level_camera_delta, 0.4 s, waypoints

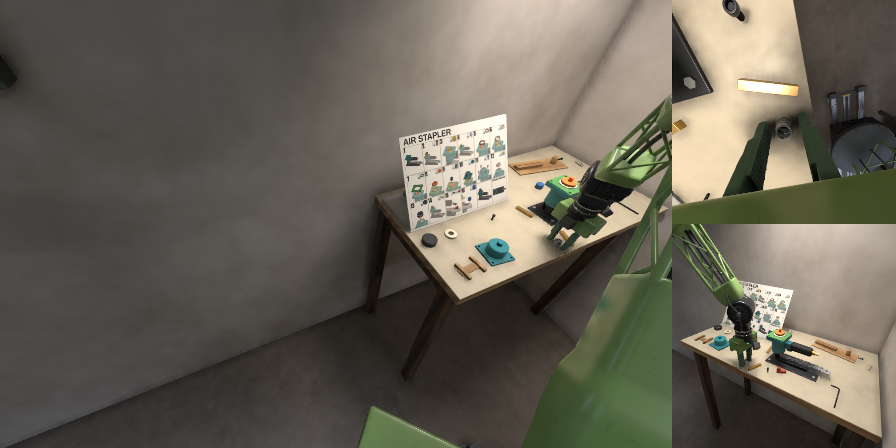R 692 688 603, 0 100 0, 39 0 -92, 36. Base. Head 23 45. Camera 692, 0 71 71, 100 0 0

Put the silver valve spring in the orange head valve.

R500500500500499500464 B500500500
